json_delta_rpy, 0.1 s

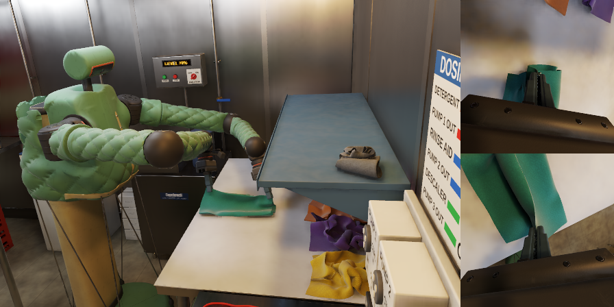R 570 -6 972, 20 -38 -90, -6 -92 38, 2. L 821 3 954, 33 -38 -86, -12 -92 36, 3. Base. Camera 1104 -1337 1646, -29 89 -34, 96 28 -8

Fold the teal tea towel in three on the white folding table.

{"right": {"position": {"x": 0.1, "y": -5.8, "z": 7.6}, "rotation": {"roll": 0.5, "pitch": -0.1, "yaw": -0.2}, "grip": 0.00}, "left": {"position": {"x": -0.5, "y": -4.8, "z": 3.2}, "rotation": {"roll": 0.5, "pitch": -0.3, "yaw": 0.0}, "grip": 0.05}}
